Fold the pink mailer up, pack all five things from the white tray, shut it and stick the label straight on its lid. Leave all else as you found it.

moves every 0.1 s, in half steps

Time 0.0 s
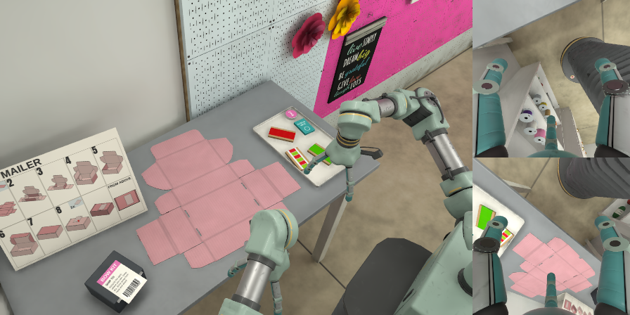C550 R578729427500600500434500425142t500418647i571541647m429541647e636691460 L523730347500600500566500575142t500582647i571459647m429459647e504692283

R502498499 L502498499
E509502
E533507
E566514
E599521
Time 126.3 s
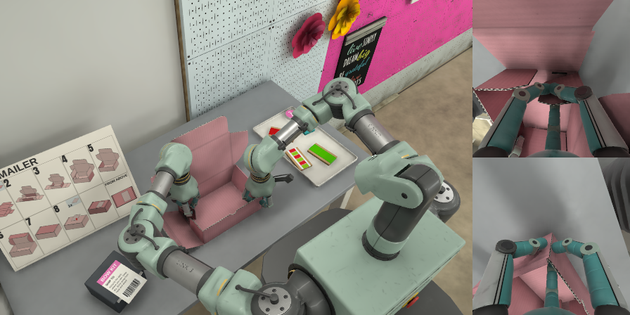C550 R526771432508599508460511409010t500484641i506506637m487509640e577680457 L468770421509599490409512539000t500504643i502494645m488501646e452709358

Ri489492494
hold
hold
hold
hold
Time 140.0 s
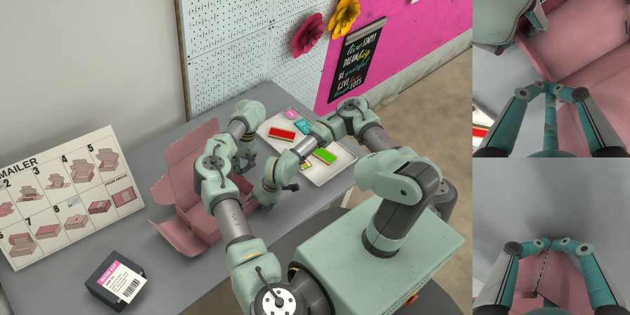C550 R526779435484597519463512408005t500488645i506505643m489505642e592700460 L508758454489599490430485430000t500504646i505496647m494496647e491690394

Rt498513493m518485485 L495540496t500481488m525515480
Rt498513493i491498496 L494540495i475515480
Rt498513493
Rt498513492 Li475514481
Rt498513493m518485484 L494538495498498499500m524513481
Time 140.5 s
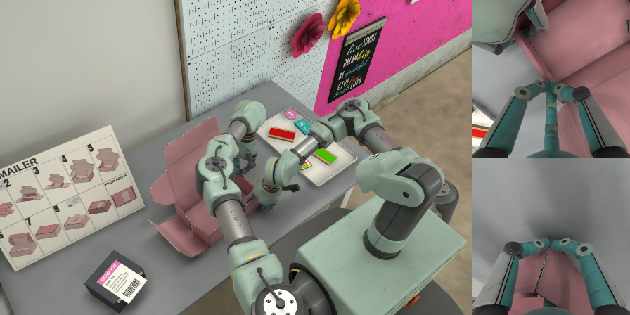C550 R526779435484597519463512408005t500489645i505505643m488505642e592700460 L508759454489599490430485430000t500505646i505497646m494497646e492691394

Rt498513493
Rt498513493i492499496
Rt498513493 Lm524513482
Rt498513493
Rt498513493
Rt498513493i492499497 L493542492
Rt498513493 L492548494
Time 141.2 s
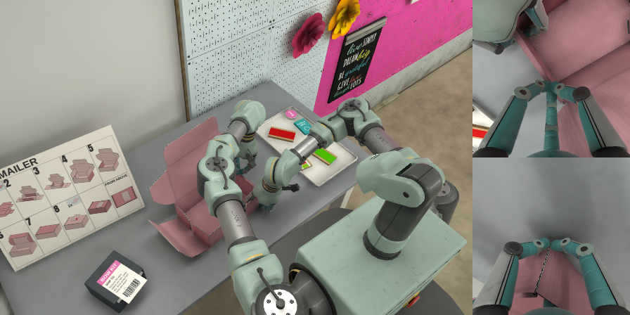C550 R526779435484597519463512408005t500489645i505505643m488505642e592701460 L508759454489599489431485430000t500506647i505498646m494498646e492691394

Rt498513493 L493550492
Rt498513493 L493552492
Rt498513493
Rt498513493
Rt498513493
Rt498513493
Rt498513493
Rt498513493
Rt498513493 L492550491
Rt498513493i492500497 L492536491
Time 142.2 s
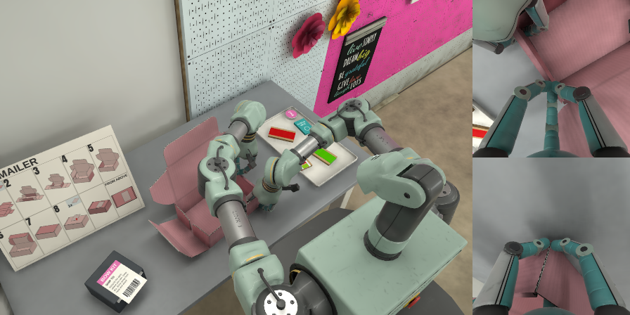C550 R526779435484597519463512408005t500489645i505505643m488505642e591701460 L508759454489599490431485430000t500506647i506499645m494499646e493692394

Rt498513493 L492520491
Rt498513493 L493502492501500498500
Rt498513493 L495482491505500494500
Rt498513493 L487460477514500486500
Rt498513493 L480440458523500477500
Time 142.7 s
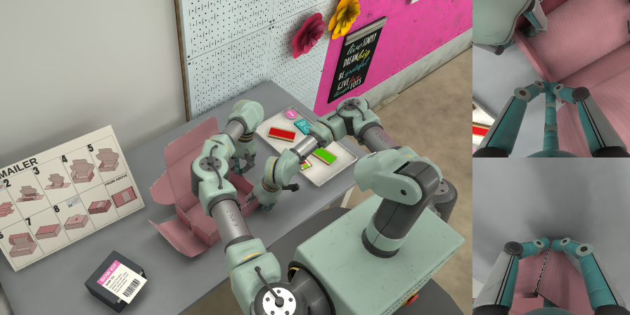C550 R526779435484597518463511408005t500489644i506505643m489505642e592700460 L507757453492599491430488429000t500504646i505495647m494495647e487690392

Rt498513493 L466428434531500471500m524515481
Rt498513493 L454432417532500469500
Rt498513493 L458452428524500476500
Rt498513493 L473470453
Rt498513493m518485484 L489486478506500492500
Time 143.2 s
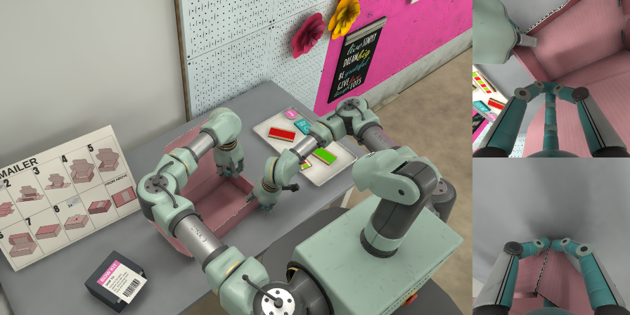C550 R526779435485597519463512408005t500489645i506505643m489505642e592700460 L500747442508599509430512430000t500504646i505495647m494495647e461687375

Rt498513493
Rt498513493m518485485
Rt498513493
Rt498513493
R504502498500502500500t498513493 L496494486499506502500t500489492i482513485m517511486
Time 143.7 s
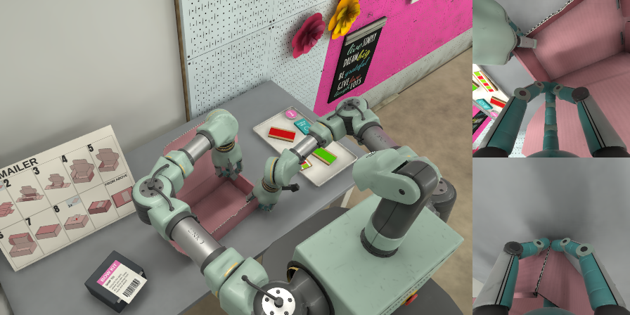C550 R526779435485597519463512408005t500489645i506505643m489505642e592700460 L500746441510599510430514430000t500504646i505495647m494495647e460687374

R507502498500506500500t498513493 L490488471496514505500t500508498i501502495m499501495
R514502496500510500500t498513493i492500497 L480478451494526511500t500520501i518492499m483492499
R522500495501516498500t498513493 L472470432492536514500t500523502i521489500m480489501
R531500494501520498500t498513493 L465466419492540514500t500519502i518490502
R533500493500524500500t498513493 L459468411490542513500t500502500i503498501m497498501
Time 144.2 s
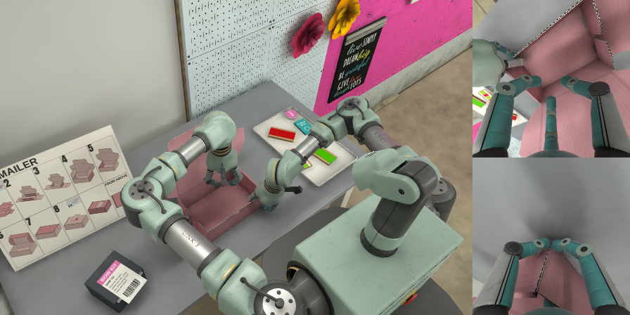C550 R529779434486597520455512411005t500489645i505506643m489505642e592700460 L495742430504600505417506444039t500528647i524486646m476486647e455683369

R533500493500524500500t498513493m518485484 L453474409493538509500t500505500i504498500m496498500
R532500492500524500500t498513493 L447478409492536507500t500512500i510494500m490494500
R526500493500520500500t498513493 L440484411495532503500t500514500i512493500m488493500
R521500496500516500500t498511494i494499497m516488487 L435488415498528503500
R515500497t499505498i497500499m507494495 L436494416499524502500
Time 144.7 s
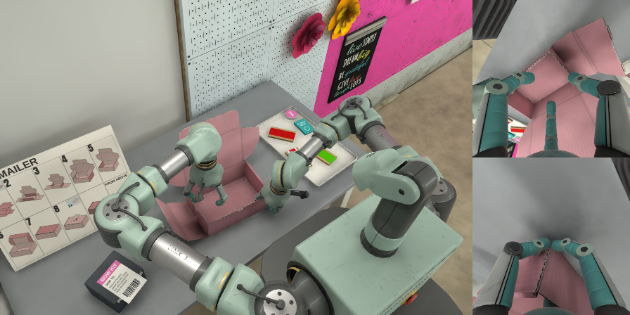C550 R534779434489597521444512418005t500489645i505506643m489505642e594699460 L484738413501600501407501465063t500540647i534480647m466480647e445680356

Rt500499500i501500500m499500500 L440500414500522500500
Rt500498500i502501500m499501500 L442498415501522498500e457520407
R504498498t500500499i501500500m501500500 L442496418501522498500e462520406
R503476505500484500500t500499500i501501500m500500499 L438494420501520498500e466518404
R504446514500466500500t500495500i505503500m497502500 L434498422500520500500e472518406
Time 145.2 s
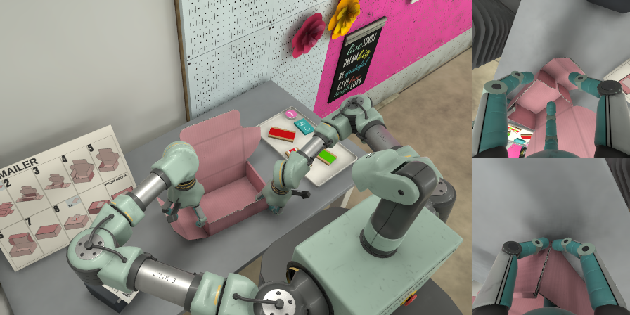C550 R535778434489597521446512417010t500487645i507507644m486507643e595699461 L471738397502600502402502479064t500540647i535480647m465480647e437682337

R504418514498464499500t500487501i513506502m489507502 L434504422500520500500
R507400508495476496500t500493502i506501503m492506504 L437510422500518500500
R496388515487500494500t500496502i502499503 L442518425500514500500
R485380529476522491500t500498501i495496502m497502502 L444524435500510500500
R469400549468550492500t500499500i496497500 L453526450500508500500
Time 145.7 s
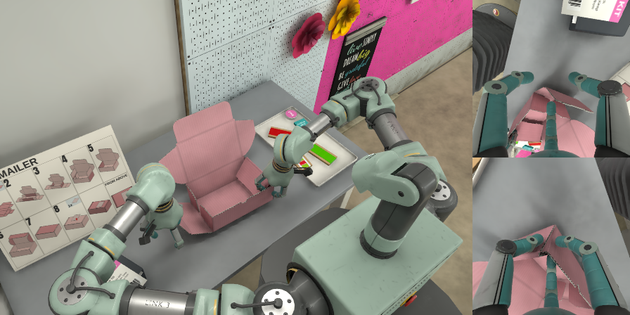C550 R535760437490598515453508412029t500477647i514508647m477514647e599684463 L460741384502600502401503488064t500540647i535480647m465480647e433686318

R459434564464572494500t500503499i498498499m503498499 L463524463
R455476572466574498500t500512496i490494493m512492495 L477518477
R457510570470562502500t500517493i484491489m519489491 L489508488500500500500
R470520553482542503500t500511496i488494493m512492495
Ri498499499m504494498
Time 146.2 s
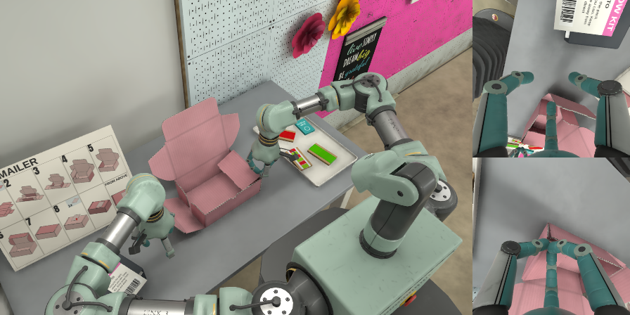C550 R526755450494600496420492440001t500488643i501501640m489507641e598680463 L455745379503600502401503490064t500540647i535480647m465480647e432689311

R496506512t500502500i499499501m502498500
Rt500494504i509505507m493504505
Rt500498504i505503506m497502505
Rt500500503i503502505m498502504
Rt500504500i498499501m502499501
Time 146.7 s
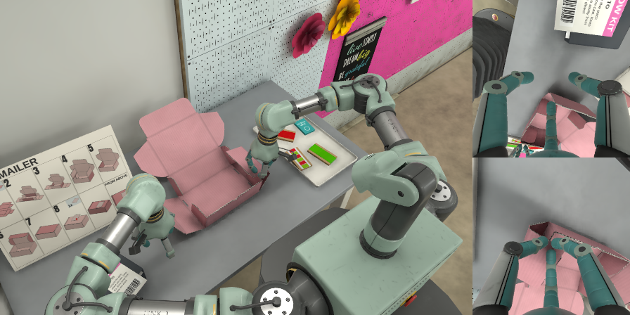C550 R526756451493600495419492442011t500485647i508504647m485508646e598681463 L455745379503600502401503490064t500540647i535480647m465480647e432689311

Rt500506500i496498500m504498500
Rt500506500i497498500m504498500 L504498501
Rt500505500m504498500 L504498501
Rt500506500m504498500 L504498501
R503498500t500505499m504498500
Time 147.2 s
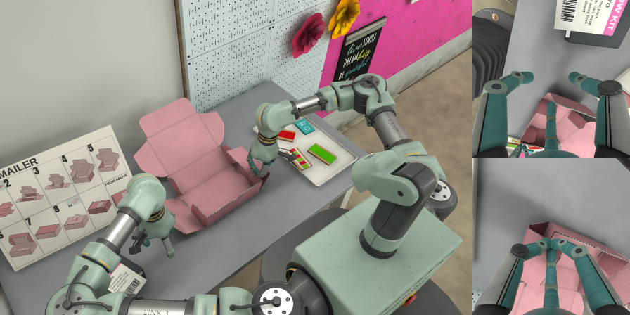C550 R526756451493600495419492442001t500492648i505504648m490505647e598681463 L455745380503600502401503490064t500540647i535480647m465480647e432689311

Rm504498500
Rm505497500
Rt500504498i496496497m503498498
Rt500512494i487491491m512493492
Rt500519489i479486484m520489485
Rt500522486i475484479m524487481
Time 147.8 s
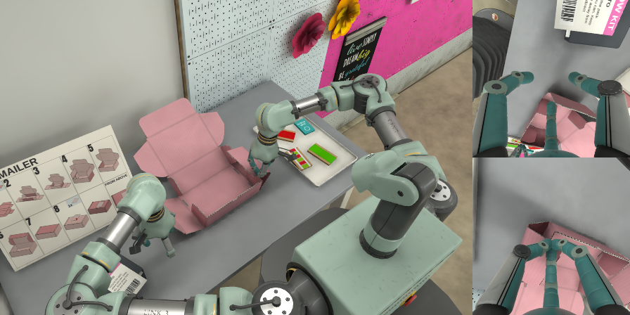C550 R526756451493600495419492442000t500495647i504504647m493504646e598681463 L455745380503600502401503490064t500540647i535480647m465480647e432689311

hold
hold
R509470479t500520487i476484480m522487483 L505492509t500496500i496502500m504502500
R509444463500502500500t500514491i482487486m517490488 L507488521499500502500t500495500
R476430460503516500500t500498497i499497495m502499496 L510480536t500495500i496503500m504502500
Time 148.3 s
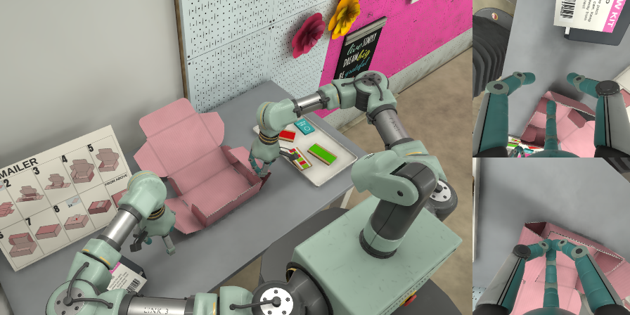C550 R526751448493600496418492443000t500495647i504504647m493503646e599679463 L455744382503600502401503490057t500536647i532481647m468481647e433689313

R431436468504532498500t500480500i518508499m485509500 L514476547i497502499m503502499
R383460476508550496500t500471500i526513500m477514501 L516474554499500502500t500492498i490506497m510506497
R356488482509560495500t500469501i531517502m471518502 L515472558498502503500t500497499i496502499m503502499
R362530484510558497500t500473500i526515501m475515501 L514474560t500493498i492505498m508505498
R386568486508548499500 L514472560500506503500t500504501i504498502m496498502
